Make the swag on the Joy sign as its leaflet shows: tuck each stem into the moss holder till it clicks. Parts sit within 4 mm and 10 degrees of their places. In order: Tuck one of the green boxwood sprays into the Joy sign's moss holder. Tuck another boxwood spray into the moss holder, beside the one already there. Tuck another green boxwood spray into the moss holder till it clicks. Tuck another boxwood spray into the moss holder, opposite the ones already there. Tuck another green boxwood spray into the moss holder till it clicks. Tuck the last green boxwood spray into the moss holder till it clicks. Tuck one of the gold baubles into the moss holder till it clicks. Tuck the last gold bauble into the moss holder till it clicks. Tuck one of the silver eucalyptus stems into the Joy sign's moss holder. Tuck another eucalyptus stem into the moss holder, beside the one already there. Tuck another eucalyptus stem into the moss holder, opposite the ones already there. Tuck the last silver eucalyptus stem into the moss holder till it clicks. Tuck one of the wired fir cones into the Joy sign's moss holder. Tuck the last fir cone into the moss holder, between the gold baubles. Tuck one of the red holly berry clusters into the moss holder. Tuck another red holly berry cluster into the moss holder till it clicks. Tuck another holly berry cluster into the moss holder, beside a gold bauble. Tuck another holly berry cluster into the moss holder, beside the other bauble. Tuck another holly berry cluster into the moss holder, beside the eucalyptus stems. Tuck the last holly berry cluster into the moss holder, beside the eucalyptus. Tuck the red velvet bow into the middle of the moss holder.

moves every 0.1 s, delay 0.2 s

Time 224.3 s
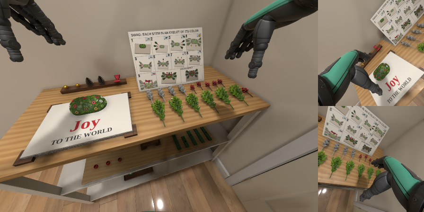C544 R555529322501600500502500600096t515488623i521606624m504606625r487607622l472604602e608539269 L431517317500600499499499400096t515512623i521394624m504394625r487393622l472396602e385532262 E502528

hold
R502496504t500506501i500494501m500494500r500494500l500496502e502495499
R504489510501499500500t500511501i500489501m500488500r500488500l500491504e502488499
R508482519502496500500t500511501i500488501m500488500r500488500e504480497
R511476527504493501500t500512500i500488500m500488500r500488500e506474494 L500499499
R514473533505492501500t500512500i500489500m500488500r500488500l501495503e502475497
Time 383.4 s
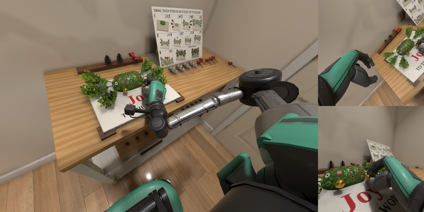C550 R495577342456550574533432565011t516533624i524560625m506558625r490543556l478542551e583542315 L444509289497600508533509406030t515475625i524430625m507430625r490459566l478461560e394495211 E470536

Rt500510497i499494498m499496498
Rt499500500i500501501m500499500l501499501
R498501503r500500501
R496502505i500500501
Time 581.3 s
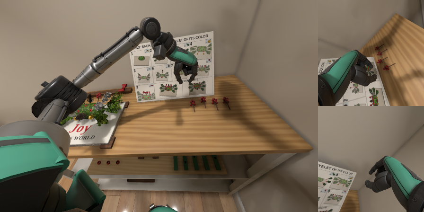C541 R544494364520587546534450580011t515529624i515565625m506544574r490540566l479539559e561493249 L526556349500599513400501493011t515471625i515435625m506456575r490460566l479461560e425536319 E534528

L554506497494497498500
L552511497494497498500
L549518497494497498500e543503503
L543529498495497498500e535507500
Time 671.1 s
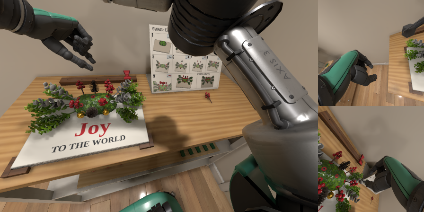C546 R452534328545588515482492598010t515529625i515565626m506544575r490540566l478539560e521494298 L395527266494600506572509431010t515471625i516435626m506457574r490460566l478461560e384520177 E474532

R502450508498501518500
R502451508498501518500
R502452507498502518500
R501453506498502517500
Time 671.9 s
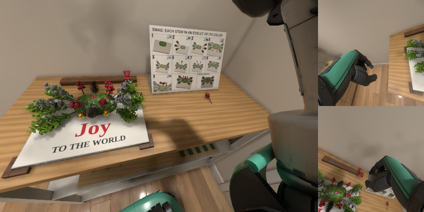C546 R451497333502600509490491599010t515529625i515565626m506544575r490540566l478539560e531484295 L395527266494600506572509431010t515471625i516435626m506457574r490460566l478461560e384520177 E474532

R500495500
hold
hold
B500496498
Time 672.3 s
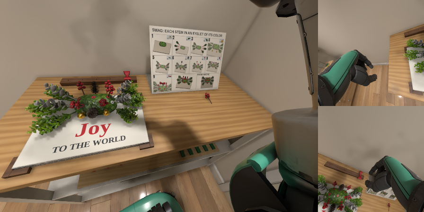C546 R451493334499600508490492599010t515529625i515565626m506544575r490540566l478539560e530483294 L394527266494600506572509431010t515471625i516435626m506457574r490460566l478461560e384520177 E474532

B501485491
B502470482
B503456474
B503447468
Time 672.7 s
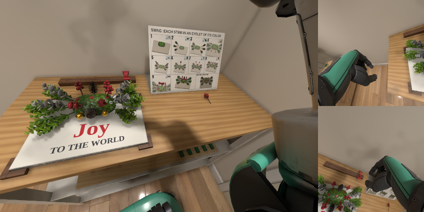C546 R450493334500600509490491599011t515529625i515565626m506544575r490540566l478539560e532483295 L395528266495600507572509431010t515471625i516435626m506457574r490460566l478461560e386520178 E474532

B503442464
B503443464
B503448469
B502459475
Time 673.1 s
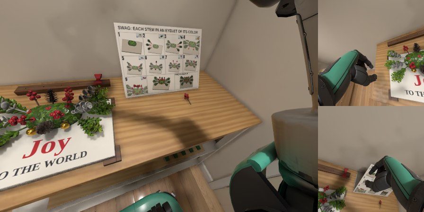C546 R451493334499600508490492599011t515529625i515565626m506544575r490540566l478539560e530483294 L394527266494600506571509431010t515471625i516435626m506457574r490460566l478461560e384520177 E474532

B502473483
B501488492
hold
hold
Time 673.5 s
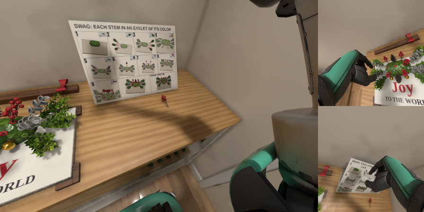C546 R451493334499600508490492599011t515529625i515565626m506544575r490540566l478539560e529483294 L394527266493600506571509431010t515471625i516435626m506457574r490460566l478461560e383520177 E474532

hold
hold
hold
hold
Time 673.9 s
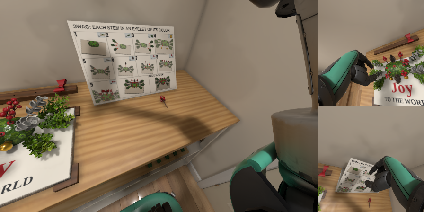C546 R451493334500600508490492599011t515529625i515565626m506544575r490540566l478539560e530483294 L394527266494600506572509431010t515471625i516435626m506457574r490460566l478461560e385520177 E474532

hold
hold
hold
hold
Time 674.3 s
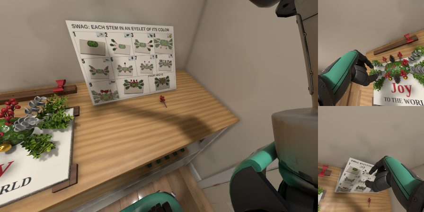C546 R451493334499600508490492599011t515529625i515565626m506544575r490540566l478539560e530483294 L394527266494600506572509431010t515471625i516435626m506457574r490460566l478461560e384520177 E474532

E510501
E536504
E569508
E596512
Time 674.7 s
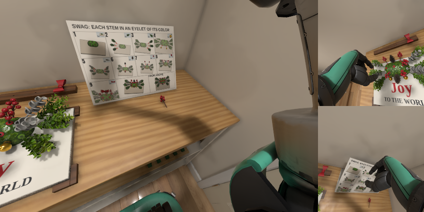C546 R452493335500600508492492599011t515529625i515565626m506544575r490540566l478539560e531483294 L395527268494600506570509429010t515471625i516435626m506457574r490460566l478461560e383520179 E475532

E606513
E593512
E563508
hold
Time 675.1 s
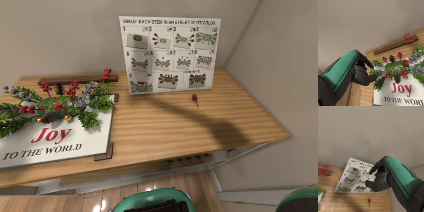C551 R494491346503600508527492596011t515529625i515565626m506544575r490540566l478539560e553482279 L417526304497600508541509409010t515471625i516435626m506457574r490460566l478461560e374519225 E497535

hold
hold
hold
hold
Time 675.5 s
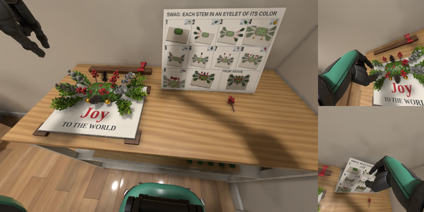C552 R513491346504600508542492590011t515529625i515565626m506544575r490540566l478539560e561481271 L430525316498600509526509404010t515471625i516435626m506457574r490460566l478461560e375518245 E506536

hold
L509501500
L520504500500502500500
L533508500500505499500
L541512501500509499500
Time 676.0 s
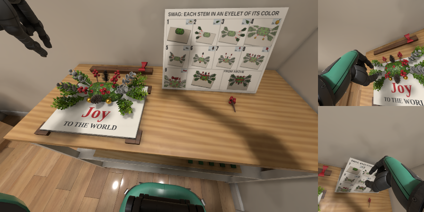C552 R513491346504600508542492590011t515529625i515565626m506544575r490540566l478539560e561481271 L434526316498600509525509404010t515471625i516435626m506457574r490460566l478461560e376516247 E506536

L546514501500514499500
L548515501499518498500
L548516501499520497500
L547516501499520497500
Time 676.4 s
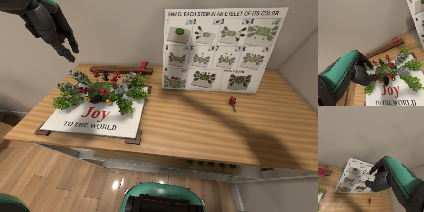C552 R513491346504600508542492590011t515529625i515565626m506544575r490540566l478539560e561481271 L449531317500600509511509401010t515471625i516435626m506457574r490460566l478461560e380512254 E506536

L547516501499520497500
L547515501499520497500
L547515501499520498500
L547515502499520498500
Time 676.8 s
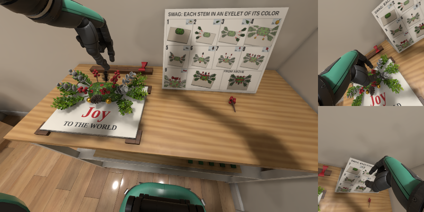C552 R513491346504600508542492590011t515529625i515565626m506544575r490540566l478539560e561481271 L472538318506600505479506402010t515471625i516435626m506457574r490460566l478461560e385509263 E506536

L547515502499520497500e520495523
L547515502499520497500
L547515502499520498500
L548515502499520498500
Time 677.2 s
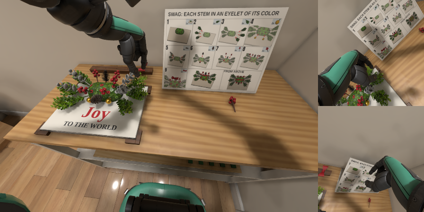C552 R513491346504600508542492590011t515529625i515565626m506544575r490540566l478539560e561481271 L489544319509600502456506411010t515471625i516435626m506457574r490460566l478461560e394507273 E506536

L548515502498520498500e529503526
L548515502498520498500e532504525
L548515502499520498500e535506524
L547516502499519498500e537510523
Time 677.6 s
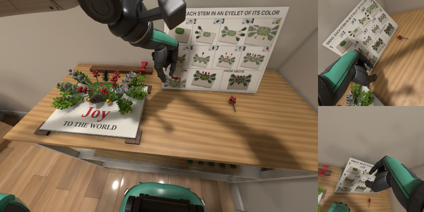C552 R513491346504600508542491590011t515529625i515565626m506544575r490540566l478539560e561481271 L512551320510599495429504429010t515471625i516435626m506457574r490460566l478461560e407508285 E506536

L547515503498519499500
L548515503498520499500
L548515502498520499500
L548515503499519499500
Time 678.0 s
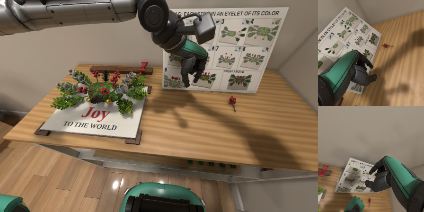C552 R513491346504600508542492590011t515529625i515565626m506544575r490540566l478539560e561481271 L529557320509599490414503449010t515471625i516435626m506457574r490460566l478461560e424513295 E506536

L548515503499519499500e551520510
L549516502499520499500e555521505
L550517502499519499500e561521500
L550518502499516500500e564517493
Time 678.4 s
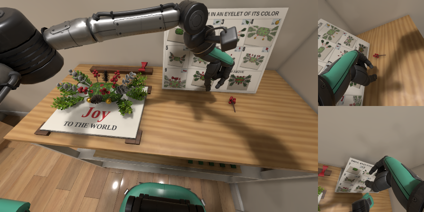C552 R513491346504600507542492590011t515529625i515565626m506544575r490540566l478539560e561481271 L549564321506599485403502475010t515471625i516435626m506457574r490460566l478461560e446522299 E506536

L545520501499510500500e558513489
L537520500500506499500e547512487
L523519499
L511516499
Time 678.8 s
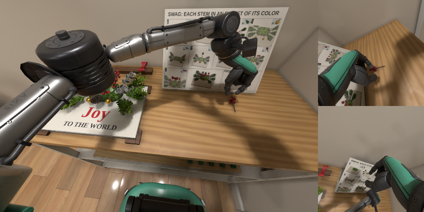C552 R513491346504600507542492590011t515529625i515565626m506544575r490540566l478539560e560481271 L569572321503598481400502495010t515471625i516435626m506457574r490460566l478461560e470528295 E506536

L502510500
L500504501
hold
hold
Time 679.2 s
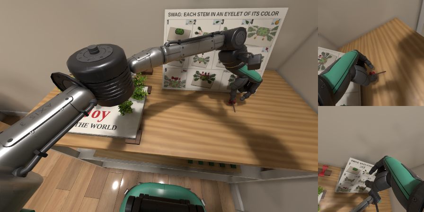C552 R513491346504600507542492590011t515529625i515565626m506544575r490540566l478539560e561481271 L573578321503598482400503496010t515471625i516435626m506457574r490460566l478461560e473531294 E506536

hold
L498506499502498500500
L497514498503497499500
L497516497503497499500
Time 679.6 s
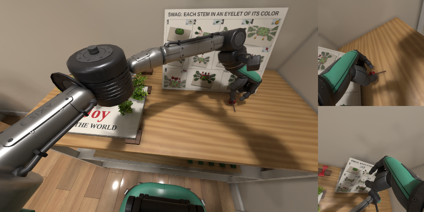C552 R513491346504600508542492590011t515529625i515565626m506544575r490540566l478539560e561481271 L573579321503598483400503495010t515471625i516435626m506457574r490460566l478461560e472531294 E506536

L499514498
L500510498
L500507499
L500503499
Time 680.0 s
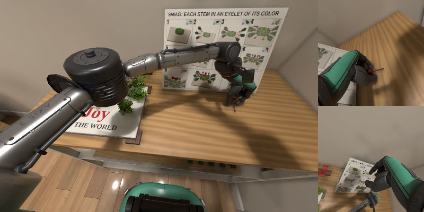C552 R513491346504600508542492590011t515529625i515565626m506544575r490540566l478539560e561481271 L573585321505599486400503492010t515471625i516435626m506457574r490460566l478461560e470534295 E506536

Lt500501500
L500503500
hold
hold
hold
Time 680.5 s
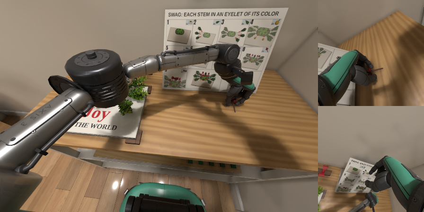C552 R513491346504600508542492590011t515529625i515565626m506544575r490540566l478539560e561481271 L573585321505599486400503492010t515471624i516435626m506457574r490460566l478461560e470534296 E506536

L500501499
L500499499t500498500i500505499
L500499500t500495500i500507499
Li500506500
Lt500495500i500504500
Lt500496500i500505500
Lt500496500i501506500
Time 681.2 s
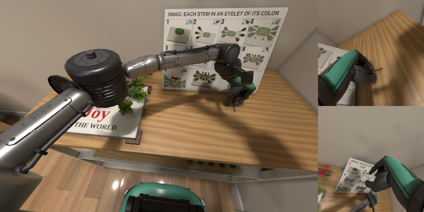C552 R513491346504600508542492590011t515529625i515565626m506544575r490540566l478539560e561481271 L572585321505599486400503492002t515466624i516442626m506457574r490460566l478461560e469534295 E506536

Lt500495500i501505500
Lt500495500i501504500
Lt500499499
Lt500499499i500504499m500500499r500500499l501500499
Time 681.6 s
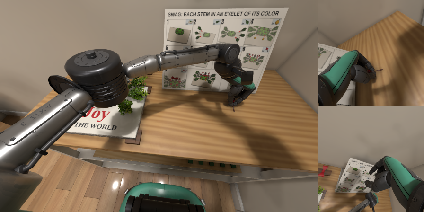C552 R513491346504600508542492590011t515529625i515565626m506544575r490540566l478539560e561481271 L572585321505599486400504492000t515463625i517446626m506457574r490460566l478461560e469534295 E506536

Lm500500498l501500498
Li500502499r500499498
Lt501497499
Lt501495499m500500499l500500499
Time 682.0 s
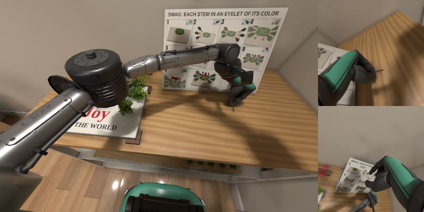C552 R513491346504600508542492590011t515529625i515565626m506544575r490540566l478539560e561481271 L572585321505599486400503492000t515464625i517448626m506457572r490460565l479461558e469534295 E506536

Lt501493498i500502499m500500498r500500498l500500498
L500499500t501494498i500501499m500500497
L500496500r500500498l500499498
L500492499
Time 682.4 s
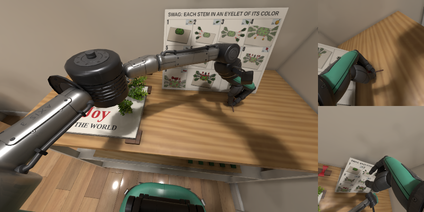C552 R513491346504600508542492590011t515529625i515565626m506544575r490540566l478539560e561481271 L572584321505599486400503492000t515464624i517450625m506457570r490460562l479461556e470534295 E506536

L500485499
L500480500e500487501
L500480500
L500484500
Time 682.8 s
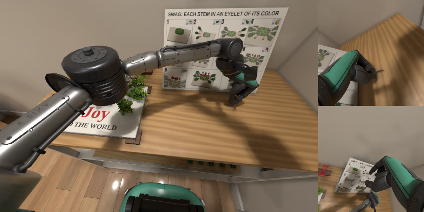C552 R513491346504600508542492590011t515529625i515565626m506544575r490540566l478539560e561481271 L573579320505599486400504492000t515464624i517450625m506457569r490459561l478460555e469531296 E506536

L500490500
hold
hold
hold
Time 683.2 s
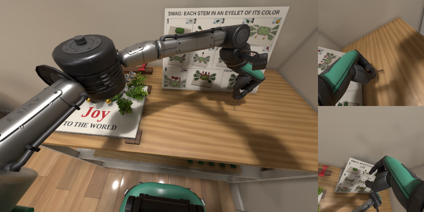C552 R513490346504600508542492590011t515529625i515565626m506544575r490540566l478539560e560481271 L573574320505599486400504492000t515464624i517450625m506457569r490459561l478460555e469528296 E506536

hold
L500505500
L500511499
L500515499
L500515500
L499514500
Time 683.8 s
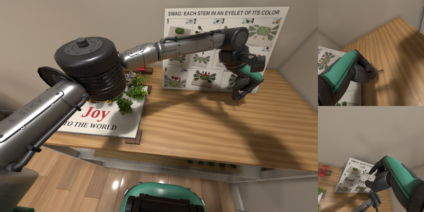C552 R513491346504600508542492590011t515529625i515565626m506544575r490540566l478539560e560481271 L573578320505599486400504492000t515464624i517450625m506457569r490459561l478460555e469530296 E506536

L500511500
L500508500
L500506500t502495499m500500499r500500499
Lt501498500r500500499
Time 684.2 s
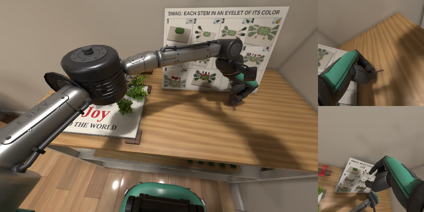C552 R513491346504600508542492590011t515529625i515565626m506544575r490540566l478539560e561481271 L573583320505599486400503492000t515464624i517450625m506457569r490459561l478460555e469533295 E506536

Lt500501500i500499500m500500501r500500501
Lt500501500i500498501m500500501r500500501
Lt500501499i500497501
Lt500501499i499496501
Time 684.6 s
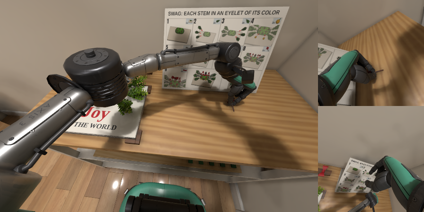C552 R513491346504600508542492590011t515529625i515565626m506544575r490540566l478539560e561481271 L572584320505599486400504492000t515466625i517451625m506457569r490459561l478460555e469533295 E506536

Lt500505499i498492501m500500501l500500501
Lt500510500i498483500m500500503r500500502l500500502
Lm500500504
Lt500504501i499491499r500500502l500500502
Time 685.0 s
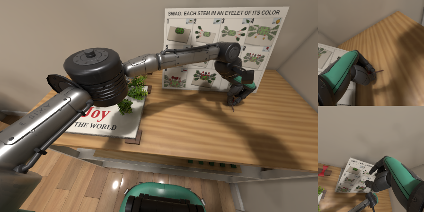C552 R513491346504600508542492590011t515529625i515565626m506544575r490540566l478539560e561481271 L572584320505599486400503492006t515471624i516444627m506457571r490459562l478460556e469533295 E506536

Lt500499500r500500502
Lt500496500m500500501r500500502
L500499499
L500494500l501501501
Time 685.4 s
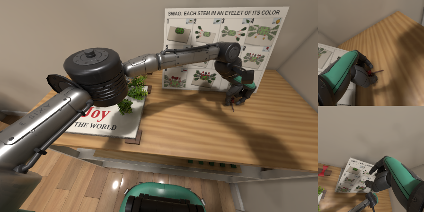C552 R513491346504600508542492590011t515529625i515565626m506544575r490540566l478539560e560481271 L572584320505599486400503492014t515475624i515434626m507457573r490459565l478460558e469533295 E506536

L499489501r500500501
L499488502
L500490501
hold
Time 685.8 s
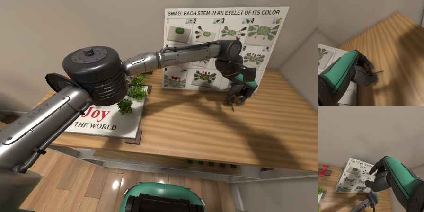C552 R513491346504600508542492590011t515529625i515565626m506544575r490540566l478539560e560481271 L572581321505599486400504492012t515472624i515434626m507457574r490460566l479461559e469532296 E506536

L500498500
hold
hold
hold
L498505498504499500500
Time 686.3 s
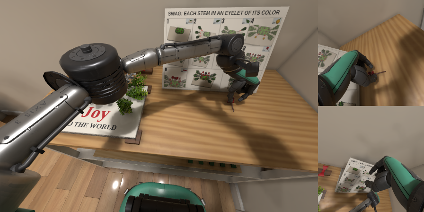C552 R513491346504600508542492590011t515529625i515565626m506544575r490540566l478539560e561481271 L572579321505599486400504492012t515472624i515434626m507457574r490460566l479461559e469531295 E506536

L497511497507498501500
L496512497506498501500
L497510498
L498507499501500500500e498507500
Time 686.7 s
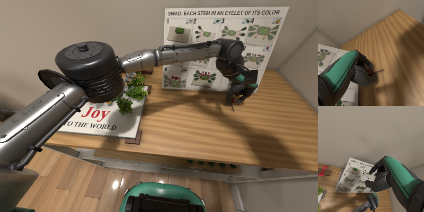C552 R513491346504600508542492590011t515529625i515565626m506544575r490540566l478539560e561481271 L571583320504600492401503490012t515472624i515434626m507457574r490460566l479461559e467531296 E506536

L500505499
L500504499
hold
hold
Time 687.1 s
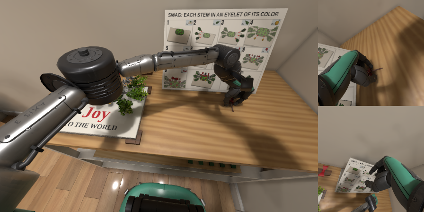C552 R513491346504600508542491590011t515529625i515565626m506544575r490540566l478539560e561482271 L571585321504600493401503490011t514472624i515434626m507457574r490460566l479461559e466533297 E506536

Lt501500500
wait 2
L501501499t501500501
L501500499t501498501i501505500
Lt501496500i501507499
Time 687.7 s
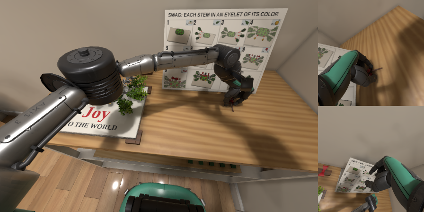C552 R513491346504600508542492590011t515529625i515565626m506544575r490540566l478539560e561481271 L571585321504600493401503490011t515472624i515434626m507457574r490460566l479461559e466533297 E506536

L500500499t501494500i501507500
Lt500493500i500506500
Lt500495500i500505500
Lt500494500i501506500
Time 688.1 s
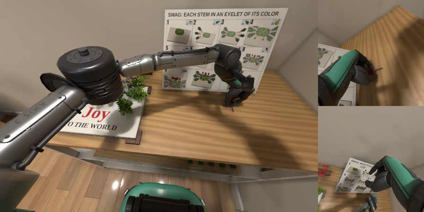C552 R513491346504600508542492590011t515529625i515565626m506544575r490540566l478539560e561481271 L571585320504600493401503490004t515468625i516441626m507457574r490460566l479461559e466533297 E506536

Lt500494500i501506500
Lt500494499
Lt500497499i500504499
Lt500497499m500500499r500500499
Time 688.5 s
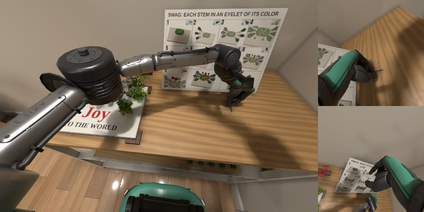C552 R513491346504600508542492590011t515529625i515565626m506544575r490540566l478539560e561481271 L571585320504600493401503490000t515463625i517447626m507457574r490460566l479461559e466533297 E506536

Lt500497499m500500498r500500498l500500499
hold
Lr500500498l500500499
Lt501495498i501505498m500500499l500500499
Lt501494498i501506498m500500498r500500498l500500498
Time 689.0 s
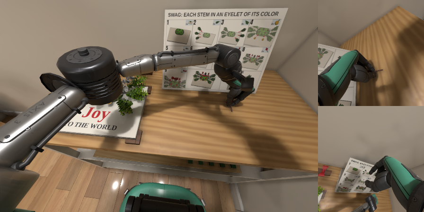C552 R513491346504600508542492590011t515529625i515565626m506544575r490540566l478539560e561481271 L571585320504600493401503490000t515463625i516447626m507457572r490460564l479461558e466533297 E506536

L500499500m500500497r500499498
L500496500r500499498l501499498
L500492500m500500498r500499498
L500485500
